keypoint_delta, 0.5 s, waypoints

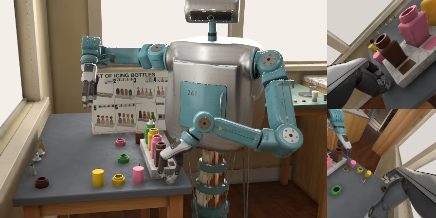R -265 346 1370, 0 100 0, -1 0 -100, 96, tips 15 -12 123, 21 106 124, 4 106 125. L 30 562 1181, 0 100 0, 99 0 17, 9, tips 15 -36 124, 21 -62 125, 4 -57 125. Base. Camera 588, 0 26 96, 100 -1 0

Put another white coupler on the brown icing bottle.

Rt500500500i500500500 L500476500492500499509500502t501492498i499506498m500503499 B500500500
